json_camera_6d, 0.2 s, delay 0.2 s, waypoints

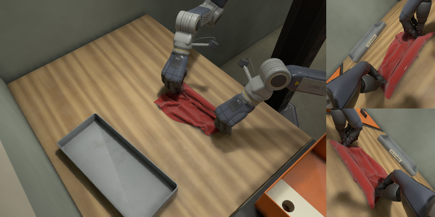R 56 -71 954, 5 58 81, -43 74 -51, 0, tips 15 43 126, 22 50 126, 6 49 126, -13 47 122, -28 49 109. L 200 52 854, 5 58 81, 94 -31 16, 0, tips 15 -50 124, 23 -50 126, 7 -51 127, -13 -47 122, -27 -49 109. Base. Camera 1574, -5 -58 -81
{"right": {"position": [0.056, -0.071, 0.954], "rotation": [0.900, 0.325, -0.291, -0.433, 0.744, -0.509], "gripper": 0.000, "thumb": [0.015, 0.043, 0.126], "index": [0.022, 0.050, 0.126], "middle": [0.006, 0.049, 0.126], "ring": [-0.013, 0.047, 0.122], "little": [-0.028, 0.049, 0.109]}, "left": {"position": [0.200, 0.052, 0.854], "rotation": [-0.349, -0.749, 0.562, 0.936, -0.313, 0.163], "gripper": 0.000, "thumb": [0.015, -0.050, 0.124], "index": [0.023, -0.050, 0.126], "middle": [0.007, -0.051, 0.127], "ring": [-0.013, -0.047, 0.122], "little": [-0.027, -0.049, 0.109]}, "base": [0.000, 0.000, 0.000]}

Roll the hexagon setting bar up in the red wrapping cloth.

{"right": {"position": [0.045, -0.064, 0.943], "rotation": [0.903, 0.320, -0.287, -0.426, 0.749, -0.508], "gripper": 0.000, "thumb": [0.019, 0.081, 0.107], "index": [0.018, 0.029, 0.116], "middle": [0.005, 0.038, 0.120], "ring": [-0.013, 0.047, 0.122], "little": [-0.028, 0.049, 0.109]}, "left": {"position": [0.189, 0.059, 0.845], "rotation": [-0.347, -0.749, 0.565, 0.936, -0.313, 0.161], "gripper": 0.000, "thumb": [0.020, -0.079, 0.107], "index": [0.019, -0.029, 0.115], "middle": [0.005, -0.039, 0.120], "ring": [-0.013, -0.047, 0.122], "little": [-0.028, -0.050, 0.109]}, "base": [0.000, 0.000, 0.000]}
